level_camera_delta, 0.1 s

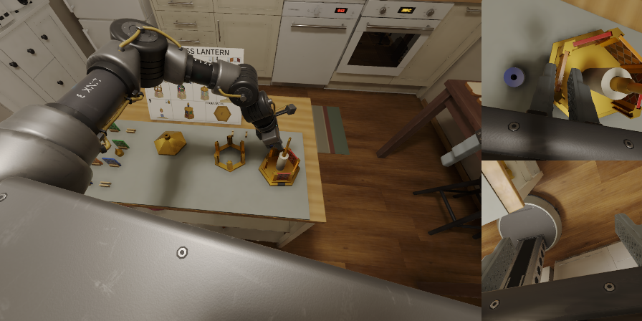R 455 318 177, 0 100 0, 97 0 -26, 110. L 140 579 413, 47 88 1, 3 0 -100, 15. Base. Head 15 59. Camera 685, 0 86 51, 100 0 0

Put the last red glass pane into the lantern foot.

R499500500500500500500 L465471508500485500507 B500500500 E499500
